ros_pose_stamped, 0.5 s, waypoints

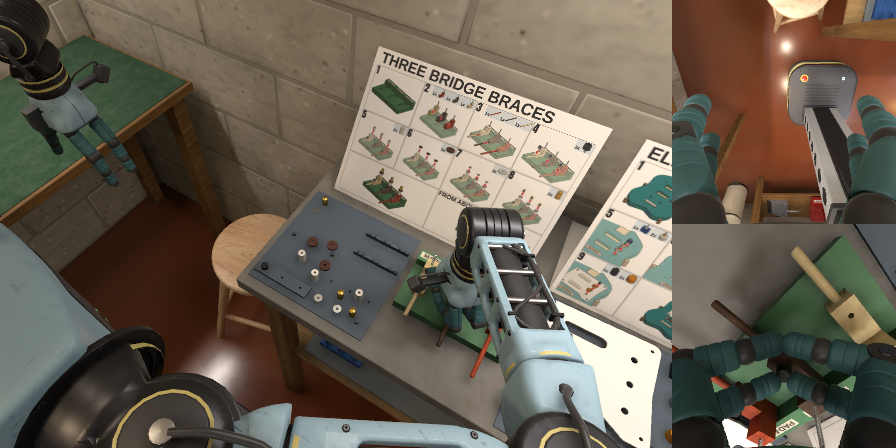R 466 -362 890, -1 0 -100, 71 70 -1, 0, tips 19 -6 108, 19 6 107, -19 10 109, -19 -10 109. L 318 250 1047, 0 0 -100, 0 -100 0, 112, tips 19 66 131, 19 -66 131, -19 -66 131, -19 66 131. Base. Camera 93 -344 1553, 51 29 -81, 52 -86 2
right_pose: {position: {x: 0.4656, y: -0.3622, z: 0.8903}, orientation: {x: -0.385, y: -0.923, z: 0.002, w: 0.003}}
right_gripper: {position: 0.0000}
right_thumb: {thumb_x: 0.0186, thumb_y: -0.0063, thumb_z: 0.1077}
right_index: {index_x: 0.0186, index_y: 0.0060, index_z: 0.1075}
right_middle: {middle_x: -0.0186, middle_y: 0.0097, middle_z: 0.1092}
right_ring: {ring_x: -0.0186, ring_y: -0.0101, ring_z: 0.1093}
left_pose: {position: {x: 0.3183, y: 0.2497, z: 1.0471}, orientation: {x: 1.000, y: 0.000, z: -0.001, w: 0.000}}
left_gripper: {position: 0.1117}
left_thumb: {thumb_x: 0.0186, thumb_y: 0.0661, thumb_z: 0.1310}
left_index: {index_x: 0.0186, index_y: -0.0661, index_z: 0.1310}
left_middle: {middle_x: -0.0186, middle_y: -0.0661, middle_z: 0.1310}
left_ring: {ring_x: -0.0186, ring_y: 0.0661, ring_z: 0.1310}
base: {forward: 0.0000, left: 0.0000, turn_left: 0.000}

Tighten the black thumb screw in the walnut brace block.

right_pose: {position: {x: 0.4610, y: -0.3806, z: 0.8898}, orientation: {x: 0.142, y: -0.990, z: 0.003, w: 0.003}}
right_gripper: {position: 0.0085}
right_thumb: {thumb_x: 0.0186, thumb_y: -0.0119, thumb_z: 0.1087}
right_index: {index_x: 0.0186, index_y: 0.0115, index_z: 0.1090}
right_middle: {middle_x: -0.0186, middle_y: 0.0128, middle_z: 0.1091}
right_ring: {ring_x: -0.0186, ring_y: -0.0127, ring_z: 0.1090}
left_pose: {position: {x: 0.3183, y: 0.2497, z: 1.0471}, orientation: {x: 1.000, y: 0.000, z: 0.000, w: 0.000}}
base: {forward: 0.0000, left: -0.0001, turn_left: 0.000}
